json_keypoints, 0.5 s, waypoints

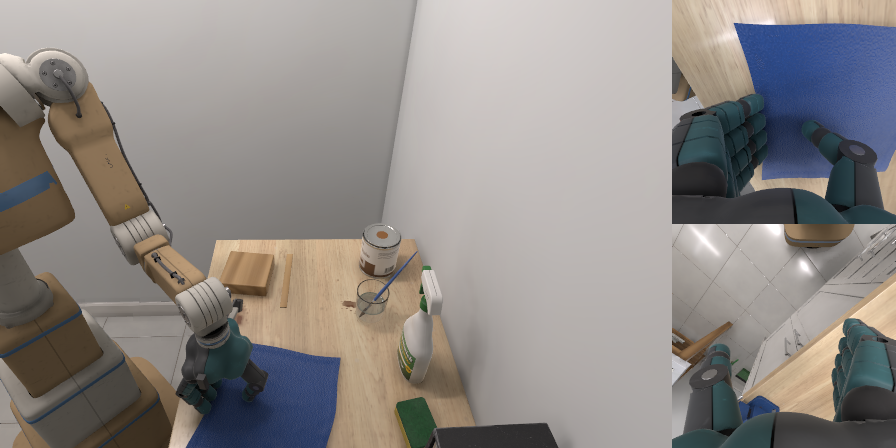R 662 -243 1107, 0 0 -100, 0 100 0, 156, tips 0 -96 181, 43 93 184, 14 93 184, -14 93 184, -43 93 184. L 557 199 939, 5 2 -100, 86 51 6, 53, tips 0 40 180, 43 -38 183, 14 -38 183, -14 -38 183, -43 -38 183. Camera 982 -21 1757, -48 61 -63, 75 65 6
{"right": {"points": [661.9, -242.9, 1227.3, 661.7, -331.3, 1107.4, 661.6, -154.9, 1107.1], "thumb": [0.0, -95.8, 180.6], "index": [42.7, 92.9, 183.7], "middle": [14.2, 92.9, 183.7], "ring": [-14.2, 92.9, 183.7], "little": [-42.7, 92.9, 183.7]}, "left": {"points": [550.6, 196.5, 1058.6, 588.3, 218.0, 940.9, 526.1, 180.6, 936.6], "thumb": [0.0, 40.3, 179.9], "index": [42.7, -38.1, 183.1], "middle": [14.2, -38.1, 183.1], "ring": [-14.2, -38.1, 183.1], "little": [-42.7, -38.1, 183.1]}}

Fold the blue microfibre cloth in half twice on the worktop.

{"right": {"points": [662.8, -242.6, 1226.8, 662.6, -331.2, 1107.1, 662.5, -154.8, 1106.5]}, "left": {"points": [560.3, 203.0, 1055.5, 581.5, 214.5, 936.9, 554.0, 197.7, 934.7], "thumb": [0.0, 14.2, 173.6], "index": [42.7, -22.9, 181.2], "middle": [14.2, -22.9, 181.2], "ring": [-14.2, -22.9, 181.2], "little": [-42.7, -22.9, 181.2]}}
